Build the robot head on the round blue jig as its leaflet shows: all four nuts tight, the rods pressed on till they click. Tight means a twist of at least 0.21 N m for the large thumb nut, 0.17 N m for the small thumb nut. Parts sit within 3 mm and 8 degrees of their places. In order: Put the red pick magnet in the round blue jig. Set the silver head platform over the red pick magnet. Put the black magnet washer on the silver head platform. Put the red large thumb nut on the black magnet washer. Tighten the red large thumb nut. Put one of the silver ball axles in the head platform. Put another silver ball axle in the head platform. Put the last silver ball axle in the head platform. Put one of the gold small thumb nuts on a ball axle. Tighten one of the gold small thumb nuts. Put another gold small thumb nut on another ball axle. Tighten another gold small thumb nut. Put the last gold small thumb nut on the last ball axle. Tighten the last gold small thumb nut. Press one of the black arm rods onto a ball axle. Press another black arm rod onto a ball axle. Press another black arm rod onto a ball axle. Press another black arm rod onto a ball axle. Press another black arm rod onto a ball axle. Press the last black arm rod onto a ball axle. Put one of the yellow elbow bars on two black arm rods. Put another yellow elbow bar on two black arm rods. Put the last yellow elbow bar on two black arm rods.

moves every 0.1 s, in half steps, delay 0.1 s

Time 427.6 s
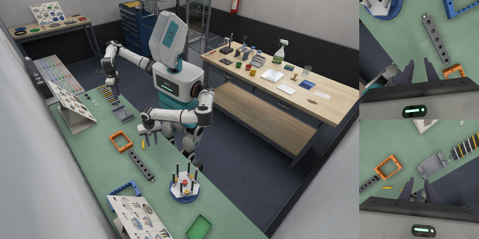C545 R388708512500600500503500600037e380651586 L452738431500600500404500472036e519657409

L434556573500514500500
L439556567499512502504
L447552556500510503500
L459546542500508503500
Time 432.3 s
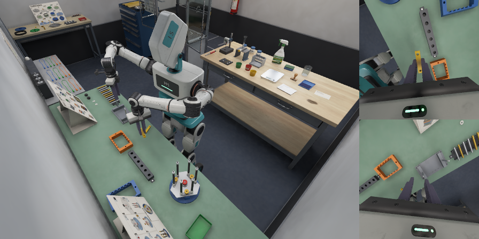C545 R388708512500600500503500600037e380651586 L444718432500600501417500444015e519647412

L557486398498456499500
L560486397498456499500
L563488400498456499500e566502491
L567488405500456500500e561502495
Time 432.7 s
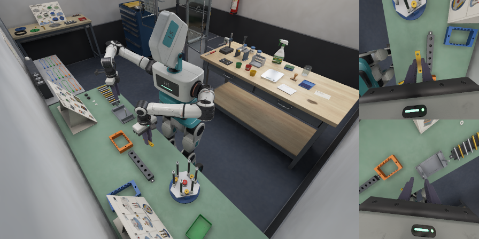C545 R388708512500600500503500600037e380651586 L457714410500600500440500420015e534648409

L571488408500456500500e560506496
L575486411498458499500e558510498
L578486413498458499500e554508500
L583488417498460499500e552506503
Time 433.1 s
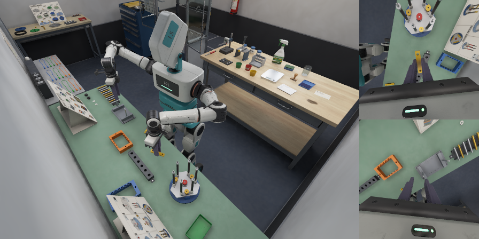C545 R388708512500600500503500600037e380651586 L473712390499600501469500405015e547650409

L585488421498462499500
L586488422498464499500
L585490423498466499500
L583494429501470498500
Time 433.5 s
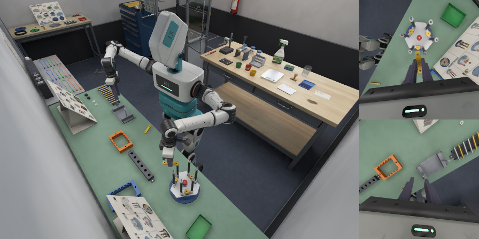C545 R388708512500600500503500600037e380651586 L494709370499600500501500400015e558652410

L572500438500476497500
L556506450498482499500
L539512467498488499500
L524516480498492499500e509502501
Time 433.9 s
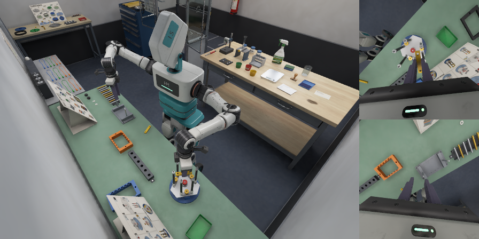C545 R388708512500600500503500600037e380651586 L507709360500600501515501401015e561655410

L509512491
hold
hold
L500500500
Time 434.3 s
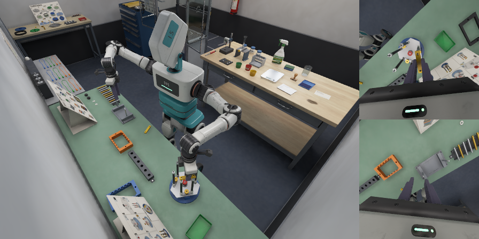C545 R388708512500600500503500600037e380650586 L508712358500600500517500401015e562655410

hold
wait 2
L500506500500498500500
L501514498
L501516498
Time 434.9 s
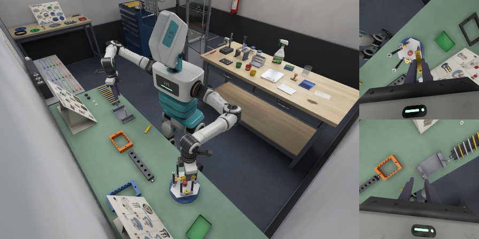C545 R388708512500600500503500600037e380650586 L509713358500600500518500402015e562655410

L500512500
L500512500
L500510500
L500506500
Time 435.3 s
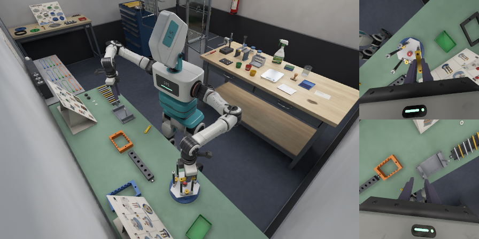C545 R388708512500600500503500600037e380650586 L509716358500600500518500402015e562656410

hold
hold
L500508500
L500516500
L500512500
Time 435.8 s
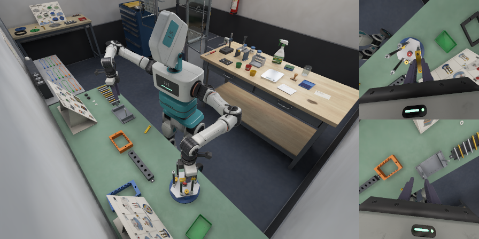C545 R388708512500600500503500600037e380650586 L509717358500600500518500402015e563657410

L500504500
hold
L500502500500500500515
hold
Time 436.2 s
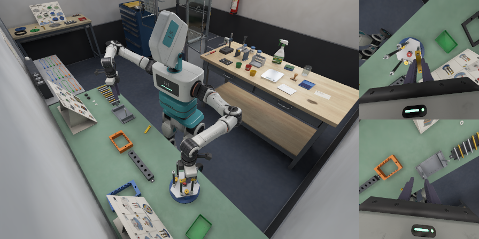C545 R388708512500600500503500600037e380650586 L509718358500600500518500402015e563657410

hold
hold
hold
hold
L500476500
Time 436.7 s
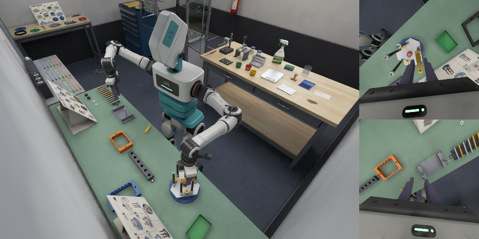C545 R388708512500600500503500600037e380650586 L509718358500600500518500402030e563657410

L500452507500504500500
L500442534500516500500
L500450564500528500500
L501468587500538500500
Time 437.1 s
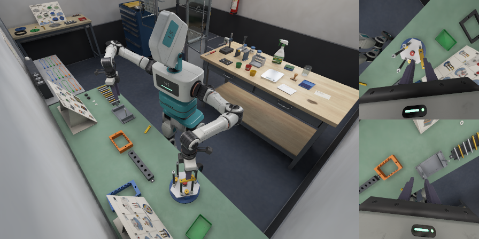C545 R388708512500600500503500600037e380650586 L508708365500600499507499400030e566655412

L503486598500542500500e548504520
L503496594503538500500
L502502583503532500500
L501504567503524500500
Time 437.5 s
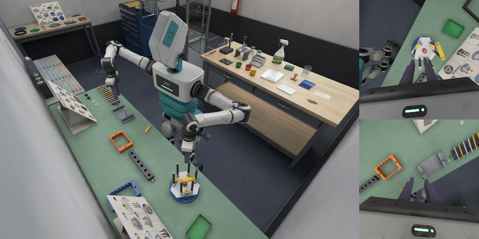C545 R388708512500600500503500600037e380651586 L509706385500600499478499402030e575657415

L501504550503516500500
L500502527503508500500
L500502510
hold
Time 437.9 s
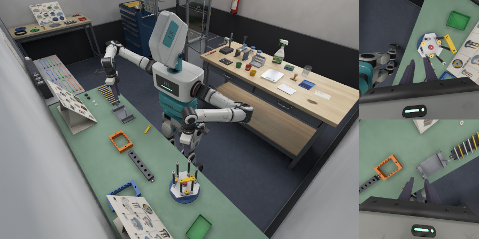C545 R388708512500600500503500600037e380651586 L509706392500600499471499404030e577658416

hold
hold
B500500495
B500500486
B500500476
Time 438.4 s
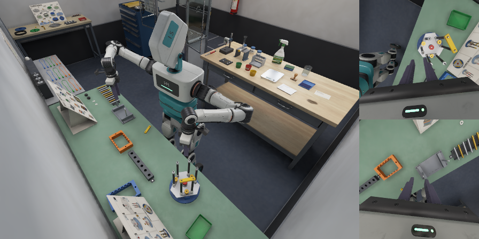C545 R388708513500600500504500600037e381651588 L508706392500600500470500405030e575658415

R499500502 L497498500 B500500466
B500500457
L497500500 B500500449
B500500442
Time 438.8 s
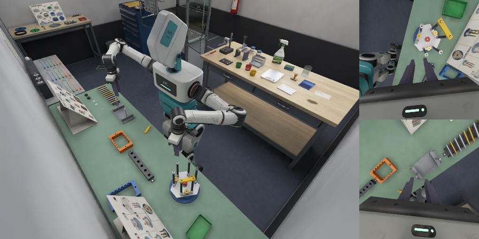C545 R387708526500600500515500599037e390651603 L492706392500600500460500409030e560658406

R500500503 B500500435
B500500430
B500500426
B500500423
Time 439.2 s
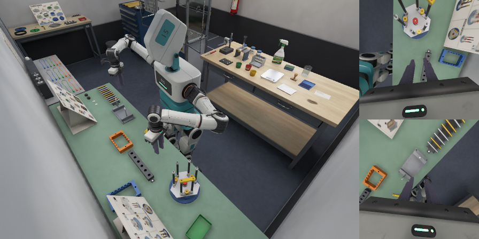C545 R389708550500600500535500594037e408651625 L464706397500600500442500419030e532658397

B500500421
L499500502 B500500420
B500500421
B500500423
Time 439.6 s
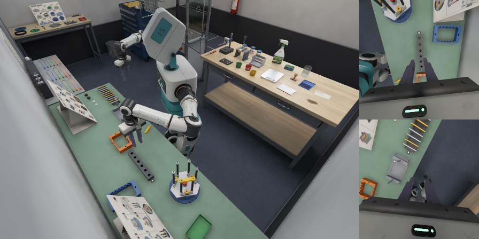C545 R397708577500600499556501583037e433651646 L433706411500600500424500435030e499657394

B500500427
B500500431
B500500437
L501500498 B500500443
